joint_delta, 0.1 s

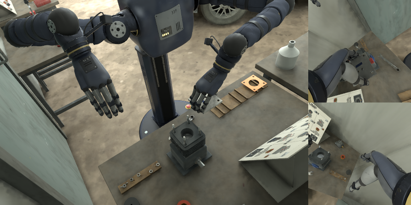R joints 26 110 2 118 104 -73 28, 411 -396 444, 0 0 -100, 100 0 0, 96, tips 15 -12 123, 21 106 124, 4 106 125, -13 107 122, -28 104 102. L joints 89 20 -87 99 98 -55 -13, 451 -89 248, -1 -1 -100, -1 100 -1, 83, tips 16 3 125, 21 -95 126, 4 -96 125, -13 -95 121, -27 -93 108. Torso joints 694. Base. Camera 894 -457 894, -63 25 -74, 52 84 -16

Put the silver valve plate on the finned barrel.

R502500499500500499500500 L498446504445495498500485t499481501i500510501m500506500r500504500
